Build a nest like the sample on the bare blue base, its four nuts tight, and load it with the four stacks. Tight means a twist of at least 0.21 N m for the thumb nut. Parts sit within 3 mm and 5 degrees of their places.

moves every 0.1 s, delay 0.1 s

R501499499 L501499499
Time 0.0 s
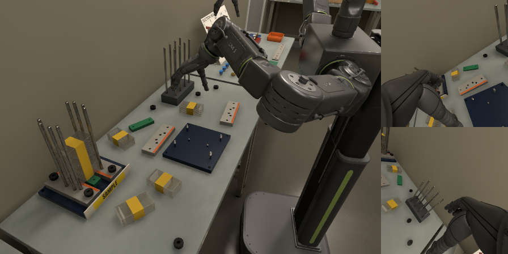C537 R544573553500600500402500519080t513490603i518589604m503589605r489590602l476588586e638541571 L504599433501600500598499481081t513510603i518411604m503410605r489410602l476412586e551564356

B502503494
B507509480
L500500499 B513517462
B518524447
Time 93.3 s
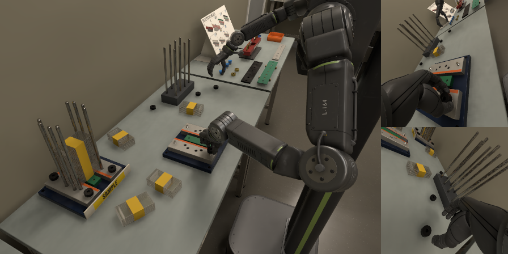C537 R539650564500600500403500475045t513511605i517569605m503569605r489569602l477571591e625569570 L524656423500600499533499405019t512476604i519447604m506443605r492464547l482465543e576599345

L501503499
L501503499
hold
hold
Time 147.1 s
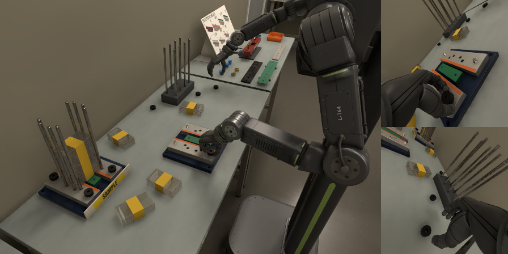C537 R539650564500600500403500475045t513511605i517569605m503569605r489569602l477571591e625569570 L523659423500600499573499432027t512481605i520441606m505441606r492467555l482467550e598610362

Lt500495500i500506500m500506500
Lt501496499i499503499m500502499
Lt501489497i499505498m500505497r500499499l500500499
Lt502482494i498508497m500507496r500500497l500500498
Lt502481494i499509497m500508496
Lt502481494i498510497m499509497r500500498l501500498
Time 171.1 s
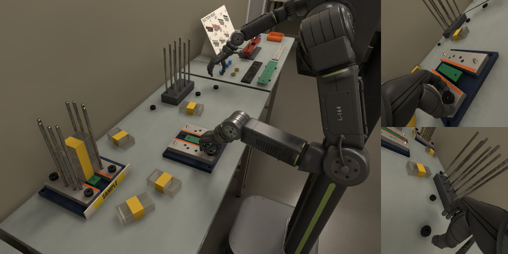C537 R539650564500600500403500475045t513511605i517569605m503569605r489569602l477571591e625569570 L523659422500600499573500432026t512480605i520442606m506442605r492466555l482467550e598610362

Lt500498500i499504499m500501500
Lt501485496i498510497m499507497r500500499l500500499
Lt503474491i498516495m499512495r500500497l501500498
Lt503475491m499512495
Lt503475491i498516495m500512495l501500498
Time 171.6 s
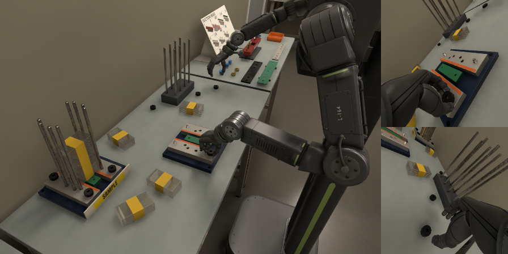C537 R539650564500600500403500475045t513511605i517569605m503569605r489569602l477571591e625569570 L523659422500600499573500432020t512477604i521445606m505445605r492466553l482467549e598610362

Lm500512495r500500498l500500498
Lr500500498l500500498
Lr500500498l500500498
hold
Lr500500498l500500498
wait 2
Lr500499498l500499499
L501500498
hold
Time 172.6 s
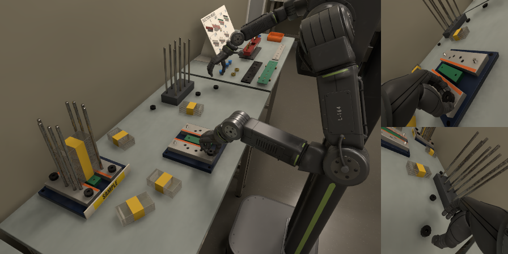C537 R539650564500600500403500475045t513511605i517569605m503569605r489569602l477571591e625569570 L523659422500600499573500432020t512477605i521445606m505445605r492466548l482467544e598610362

hold
L501499498500507500500t503472489i496517494m499514495r499499499l500499499e495498496
L501499498500515500500t504469486i496519493m499515493e490498493
L501500498500520500500t505467484i496521492m499517492e486497491
L501500498500521500500r500499500e485498491
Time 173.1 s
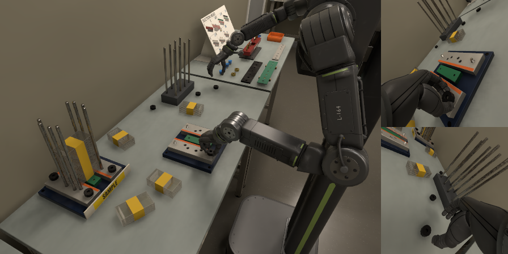C537 R539650564500600500403500475045t513511605i517569605m503569605r489569602l477571591e625569570 L523659422500600499566500425019t513477604i521445606m505445605r491465547l482465543e597610361

L501499498500515500500t504467484e489499494
hold
hold
hold
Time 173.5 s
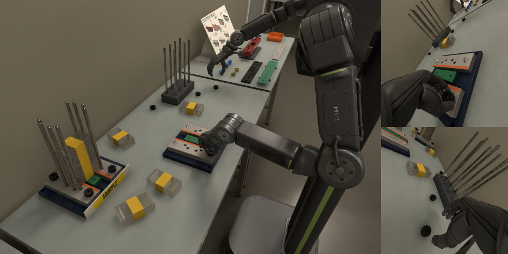C537 R539650564500600500403500475045t513511605i517569605m503569605r489569602l477571591e625569570 L523659422500600500553500415019t513476604i521444606m504445605r491464547l482465543e593609359

hold
L501500499500507500500
L501500499500515500500t502468485i496522491
L501500499500520500500
L501500499500521500500t502471487i496520492m500516493
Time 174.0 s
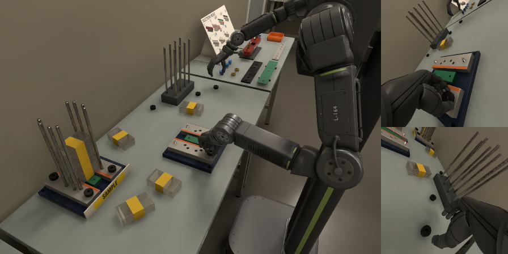C537 R539650564500600500403500475045t513511605i517569605m503569605r489569602l477571591e625569570 L523659422500600500547500412019t513476604i521445606m504445605r491464547l482465543e591609357

L501499499500515500500t503468485i496522492m500517492
hold
Li498522491
L500500498t502471487i499521492m502515493
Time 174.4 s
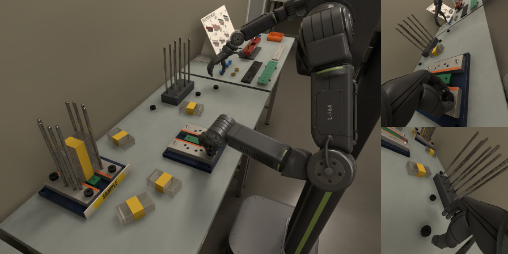C537 R539650564500600500403500475045t513511605i517569605m503569605r489569602l477571591e625569570 L523659422499600500530500405019t512476604i519444606m503445605r491464547l482465543e584606353

Lt501477491i498517494m502512495
Lt502475490m501513494
Lt503472488i495518493m499515494
L501500498500501500500t505467484i496521491m499517492
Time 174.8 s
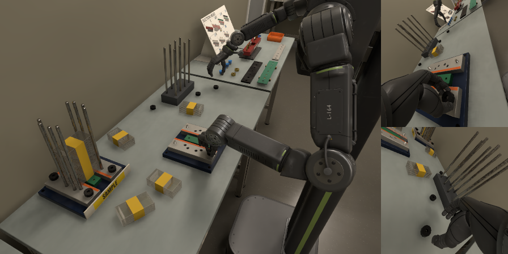C537 R539650564500600500403500475045t513511605i517569605m503569605r489569602l477571591e625569570 L523659422500600500529500404019t511477604i521445606m506444605r491464547l482465543e584606353

L501500498500507500500t505467485
L500500498500514500500e480492492
L501500498500520500500e473490490
L501499498500520500500
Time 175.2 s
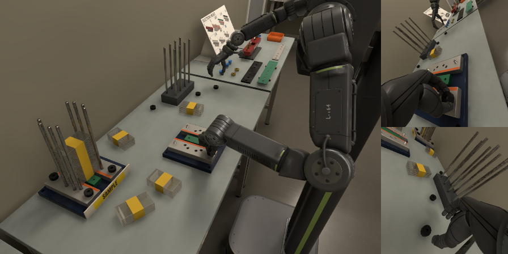C537 R539650564500600500403500475045t513511605i517569605m503569605r489569602l477571591e625569570 L523659422499600500523500403019t511477604i519445606m505444605r491464547l482465543e581605352

L501499498500515500500
hold
hold
hold
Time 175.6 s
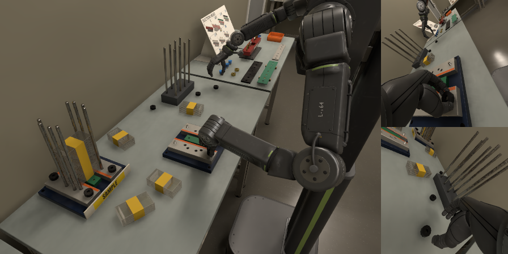C537 R539650564500600500403500475045t513511605i517569605m503569605r489569602l477571591e625569570 L522659422499600500504500400020t512477604i518445606m505445605r491464547l482465543e575603349

hold
L501499498500507500500
L501499498500516500500
L501500499499528500500
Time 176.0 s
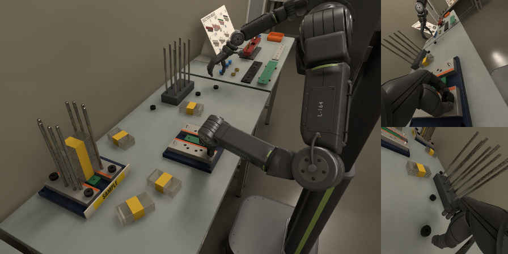C537 R539650564500600500403500475045t513511605i517569605m503569605r489569602l477571591e625569570 L522659422499600500500500400020t512477604i518445606m505444605r491464547l482465543e574603349

L501500499500536500500e459491502
L501499499500542500500e448485502
L500499499500542500500t502470487i499519493m500515493e445481504
L500499498500537500500t500472489i500517494m500513494e453482506
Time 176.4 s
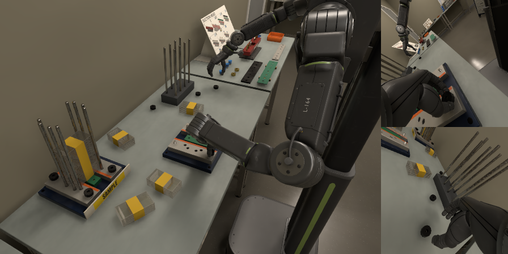C537 R539650563500600500403500475045t513511605i517569605m503569605r489569602l477571591e625569570 L522659423499600500459500409019t514477604i518445606m505445605r491464547l482465543e562600349

L501499498500528500500t499471488i500518493m500513494e465487507
L501499498500517500500t498468485i498520492m500515493e480493505
Lt498467485i497521492
hold
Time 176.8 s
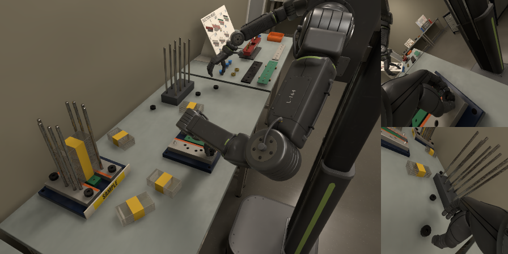C537 R539650564500600500403500475045t513511605i517569605m503569605r489569602l477571591e625569570 L522659423499600500433500426019t516477604i519445606m505446605r491464547l482465543e549595351

hold
hold
L502499498500508500500e492497504
L502500498500517500500t496467485e484495508
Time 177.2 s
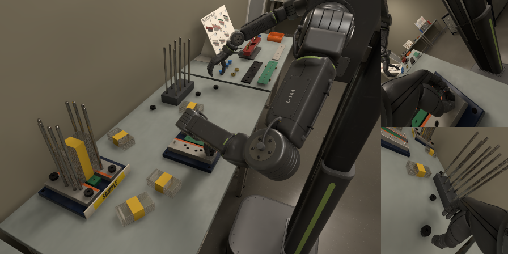C537 R539650564500600500403500475045t513511605i517569605m503569605r489569602l477571591e625569570 L522659423499600500432500426019t516477604i520445606m505445605r491464547l482465543e548595351

L502500498500528500500e473492514
L502500498500537500500e466489519
L502500498500542500500e458482523
L501499499500543500500e453475526
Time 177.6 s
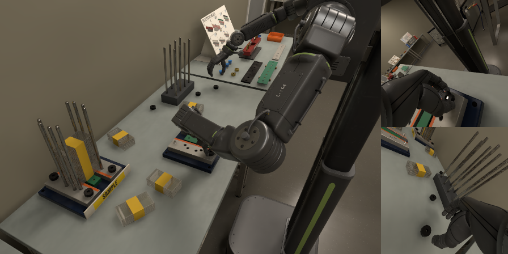C537 R539650564500600500403500475045t513511605i517569605m503569605r489569602l477571591e625569570 L522659423499600501412500453019t516477604i520446606m505445605r491464547l482465543e540592355

L500499500499537500500t494467484i497517493e458475525
L499499500499529500500e467479522
L499499502500518500500t491468484i498515494m499516492e480487515
hold
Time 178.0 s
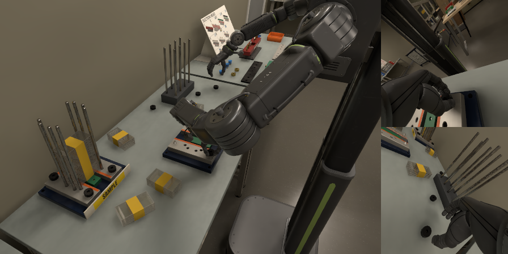C537 R539650563500600500403500475045t513511605i517569605m503569605r489569602l477571591e625569570 L522659422500600500400500492015t518474604i519449605m506445605r491464547l482465543e527584362

L500499503t490471485m499518491
hold
hold
L501499504500508501500t489471486i498512495m500519491e492496509
L501499504500516501500e485490516
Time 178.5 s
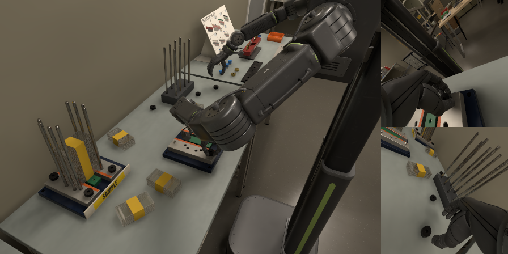C537 R539650563500600500403500475045t513511605i517569605m503569605r489569602l477571591e625569570 L522659421500600500400500496014t518473603i520450605m504444605r491464547l482465543e524582363

L501499505501528501500e476482526
L501499507501536500500i498506498e471478535
L502498507500542500500e471476541
L502498508500543500500t500471485i497511495m497519492e474477542
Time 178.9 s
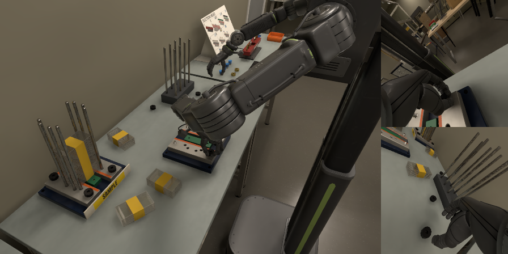C537 R539650563500600500403500475045t513511605i517569605m503569605r489569602l477571591e625569570 L522659421500600501403500523007t517470603i520455603m507445605r491464547l482465543e518577369

L504498508500537500500e480481537
L504497507500529500500e486486529
L503497508501518500500t496484491i499512495m498517492
hold
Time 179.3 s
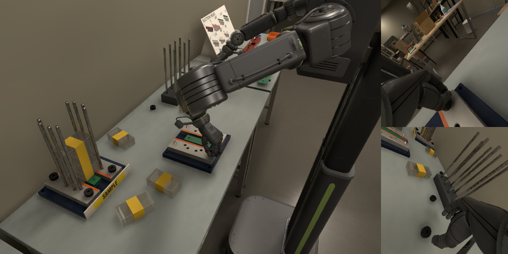C537 R539650563500600500403500475045t513511605i517569605m503569605r489569602l477571591e625569570 L522659421500600500422500562000t521458599i517456603m506449604r491464547l482465543e511570381

hold
Li500513494
hold
Lt496483489i499514494m496516492
